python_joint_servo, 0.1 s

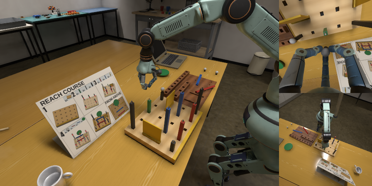R joints -25 42 66 -4 64 -18, 548 264 932, 0 0 -100, 71 70 0, 18, tips 0 -17 146, 15 9 145, -14 8 145. Torso joints 248. Base. Camera 182 848 1373, 47 -67 -58, -82 -57 -1
arm.servo_j([-0.441, 0.729, 1.156, -0.076, 1.116, -0.307])
arm.gripper.move(0.018)
arm.move_thumb(0.000, -0.017, 0.146)
arm.move_index(0.015, 0.009, 0.145)
arm.move_middle(-0.014, 0.008, 0.145)
torso.move(0.248)
base.move(0.000, 0.000, 0.000)

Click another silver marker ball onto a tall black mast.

arm.servo_j([-0.512, 0.758, 1.048, -0.077, 1.200, -0.241])
arm.gripper.move(0.003)
arm.move_thumb(0.000, -0.007, 0.141)
arm.move_index(0.002, 0.001, 0.139)
arm.move_middle(-0.001, 0.001, 0.138)
